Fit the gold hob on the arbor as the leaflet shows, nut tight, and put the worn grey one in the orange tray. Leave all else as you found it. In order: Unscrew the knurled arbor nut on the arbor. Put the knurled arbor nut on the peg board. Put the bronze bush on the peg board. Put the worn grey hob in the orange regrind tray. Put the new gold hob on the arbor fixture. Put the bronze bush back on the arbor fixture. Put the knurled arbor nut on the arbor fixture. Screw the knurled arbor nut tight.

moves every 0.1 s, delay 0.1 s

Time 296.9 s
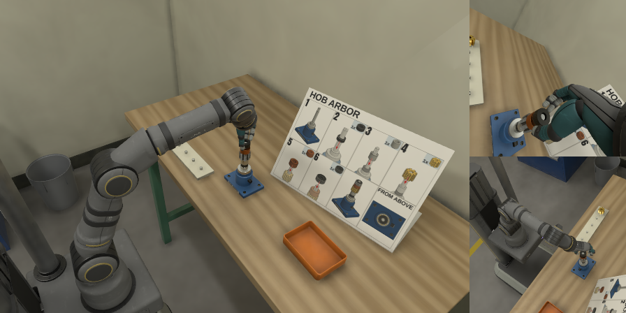C541 R513653444499600499540502592037t513514605i520564605m506564605e439628384

R500500499500524500500
R500499499500524499500
R500499499500524499500
R500500500500524499500
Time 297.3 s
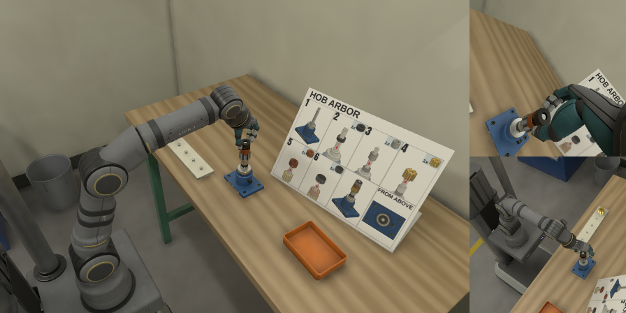C541 R513653443498600499563502578037t513514605i520564605m506564605e434627382

R501500500500524500500
R501500500500524500500
R501500500500524500500
R500500500500524500500
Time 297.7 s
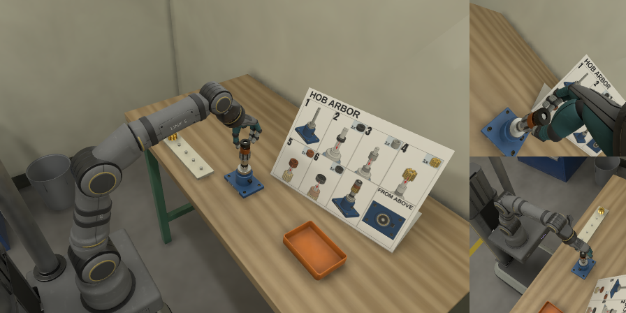C541 R513653443498600500582501557037t513514605i520564605m506564605e431626382

R500500500500524500500
R501500501500524500500
R501500501500524500500
R501501501500524500500
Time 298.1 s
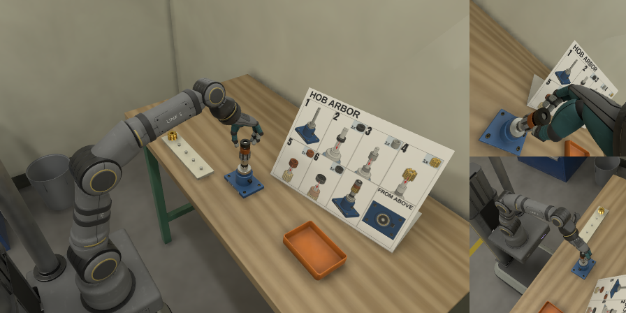C541 R513653443498600500595501532037t513514605i520564605m506564605e431626384

R501501499500523500500
R501500499500524500500
R501500499500524500500
R501499499500524500500
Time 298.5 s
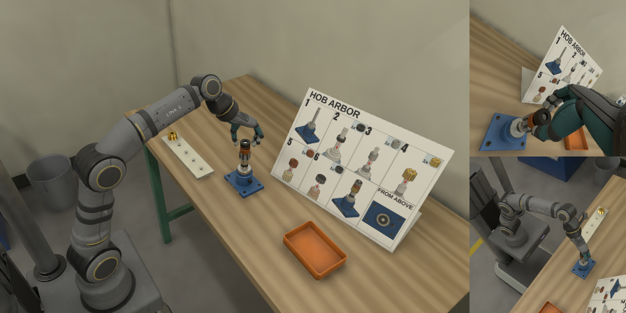C541 R513653443498600501600501505037t513514605i520564605m506564605e432627387

R501500499500524500500
R501500500499523500500
R501501500499521500500
R500501500499518500500
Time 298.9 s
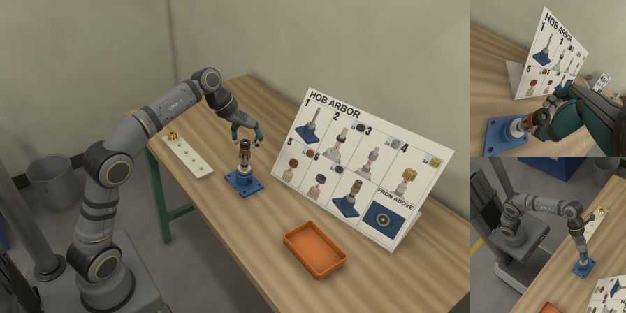C541 R514653443499600502597501477037t513514605i520564605m506564605e435629393

R500500499500514500500
R500500499500510500500
hold
hold
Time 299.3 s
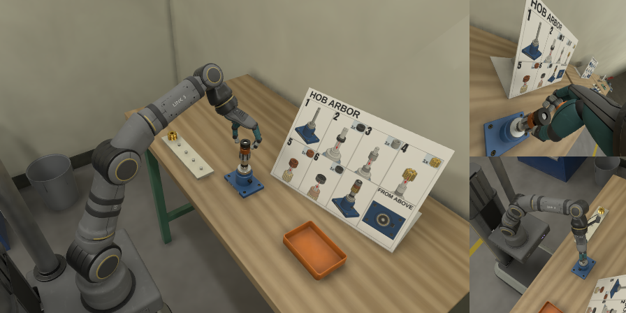C541 R513653443499600501591501459037t513514605i520564605m506564605e438632397

hold
Rt500505500i500496500m500495500
hold
Rt500505500i500496500m500495500
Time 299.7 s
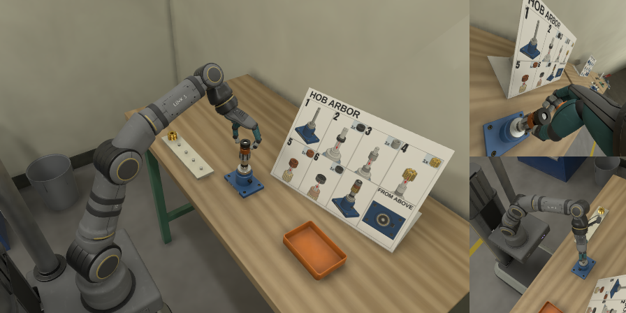C541 R513653443499600501591501457033t513516605i520562605m506562605e438632398

Rt500505500i500496500m500495500
Rt500504500i500496500m500495500
Rt500499500i500496500m499500500
Rt500502499i500501500m500499499
Rt500507499i500499500m500497499
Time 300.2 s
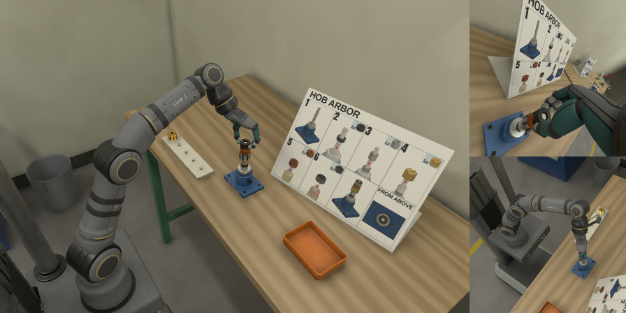C541 R513653443499600501591501458025t513519605i520558605m505557606e438632398

Rt501510498m500496499
Rt501507499
Ri500497499
hold
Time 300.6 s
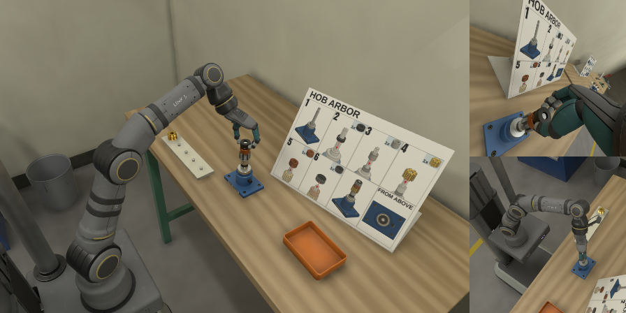C541 R513653443499600501591501458024t513521604i520558605m505558605e438632398

Rt500506499
hold
hold
R501499500500497500500i499498500
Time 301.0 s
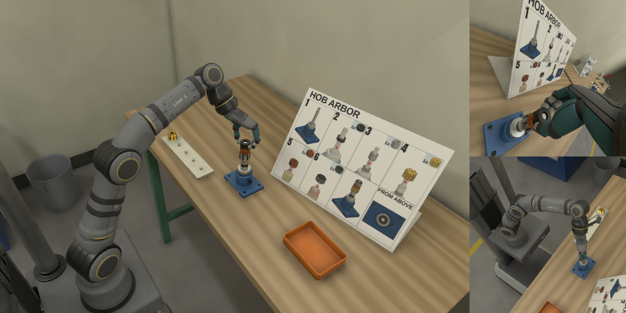C541 R513653443499600501591501458024t513521605i520557605m505557605e438632398

R501499500500494500500
R501499500500488500500
R500500500500484500500
R500500499500480500500
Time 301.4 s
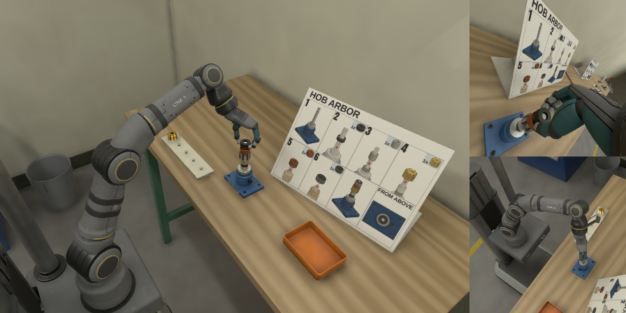C541 R514653443499600501593501463024t512520605i520558605m505557605e437631396

R500499499500478500500t501507498
R501499499501477500500
R501499500501476500500t501507498m500496499
R501500499500476500500i500497499
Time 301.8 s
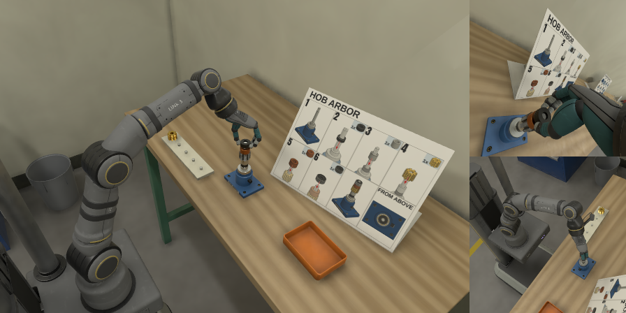C541 R513653443499600500599501487024t513521604i520558605m505557605e434628391

R500500499500476500500
R500500499500476500500
R500500499500476500500
R501500500500476500500
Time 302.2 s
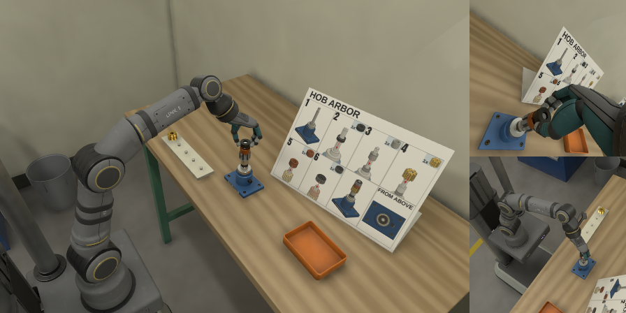C541 R513653443499600500599501515024t513521604i520557605m505557605e431626386

R501500500500476500500
R501500501500476501500
R501500500501476501500
R501499500501476501500
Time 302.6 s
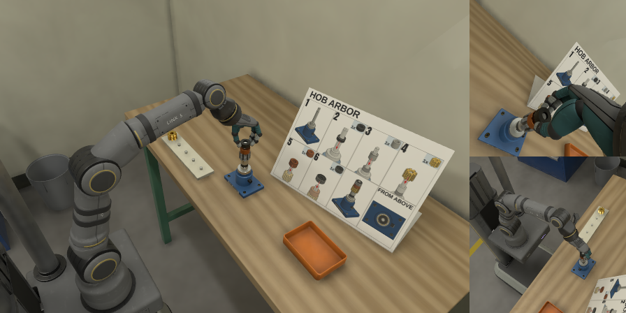C541 R513654443499600500591501542024t513521604i520557605m505557605e431626383

R501499500501476500500
R501500500500476500500
R501500499500476500500
R501500499500476500500
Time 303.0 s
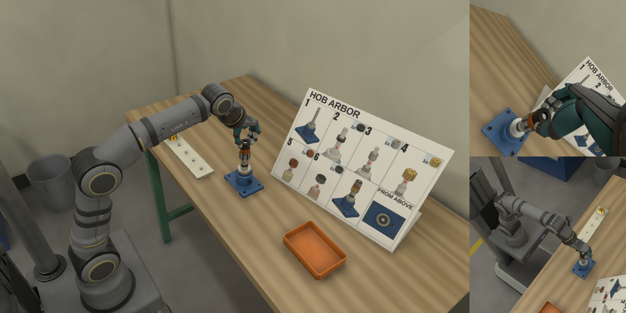C541 R513653443499600500576501565024t513521604i520557605m505557605e432626382

R500500499500476500500
R500499500500476500500
R500499500500477500500
R501498500500478500500
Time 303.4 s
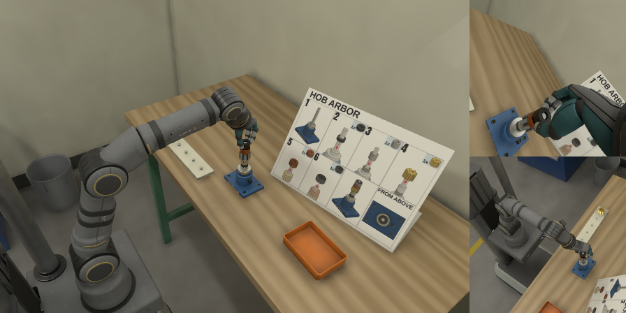C541 R513653443499600499554501584024t513521604i520557605m505557605e436627382

R500498500500480500500
R500498501500483500500
R500498501500487500500
hold
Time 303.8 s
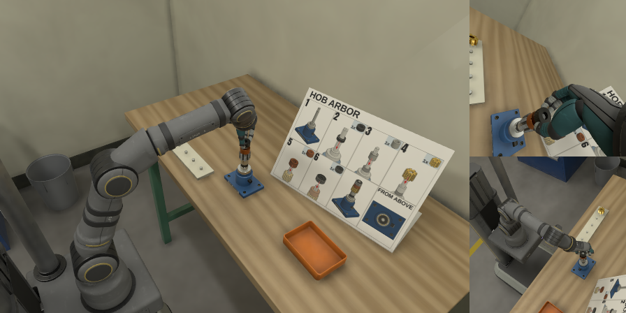C541 R513653444499600499533501595024t513521604i520557605m505557605e441629384

hold
hold
Rt500508499
Rt500509499
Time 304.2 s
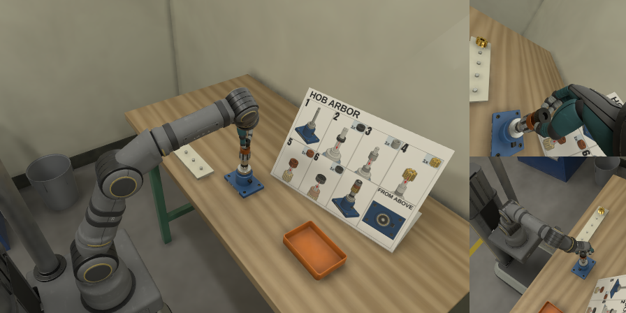C541 R513653444499600499526501596024t513520604i520557605m505557605e442630384

hold
hold
hold
Rt500504499i500499500m500498499
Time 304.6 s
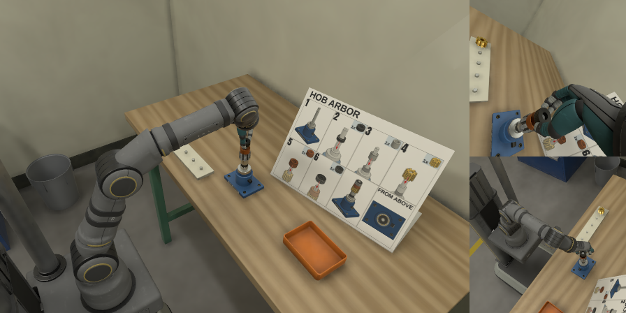C541 R513653444499600499527501596024t512520605i520557605m505557605e442630384

Rt500500499i500499500m500499500
Rt500499500i500501500m500501500
Rt500499500i500502500m500502500
Rt500498500i500503500m500503500
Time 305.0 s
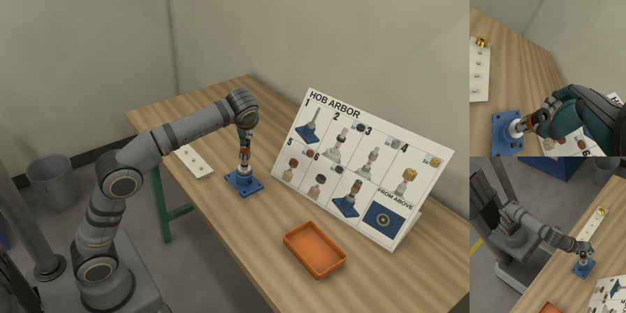C541 R513653444499600499527501596026t512518605i520558605m505558606e442630384

Rt500498500i500504500m500503500
Rt500495500i500505500m500506500
Rt501497500
Rm500503500
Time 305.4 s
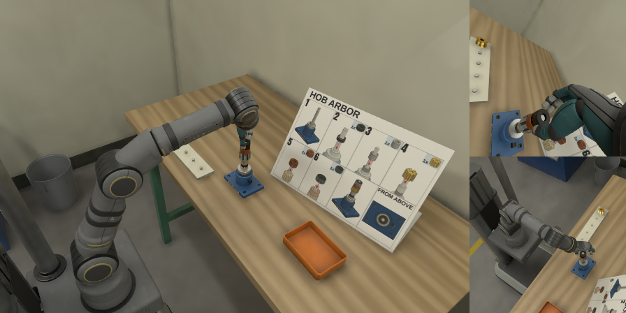C541 R513653444499600499527501596034t512515605i520563605m505562605e442630384

hold
R500500499500501500500
R500500499500504500500
R501499499500509500500
R501499500500514501500
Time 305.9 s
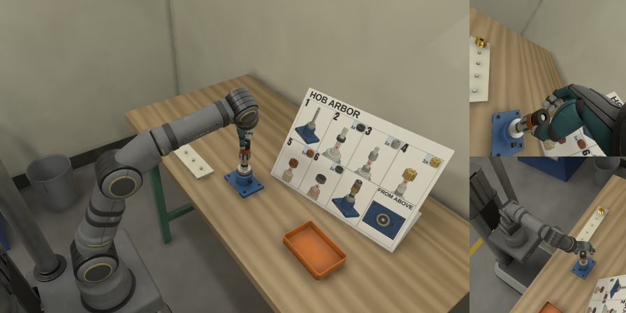C541 R513653444499600499528501596037t513514605i520564605m505564605e442629384

R501499500500518500500
R500500500500521500500
R500500499500523500500
R500500499500524500500
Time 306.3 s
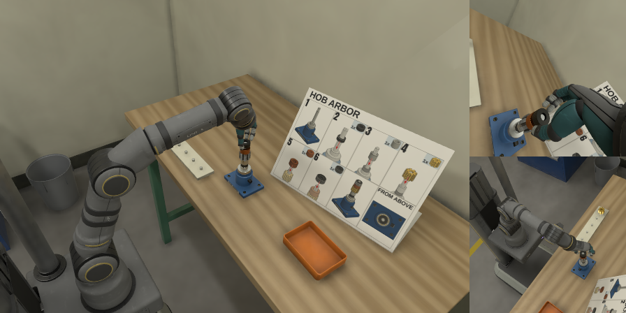C541 R513653444499600499545501589037t513514605i520564605m505564605e438628383

R501500500500524500500
R501500500500524500500
R501500500500524500500
R501500500500524499500
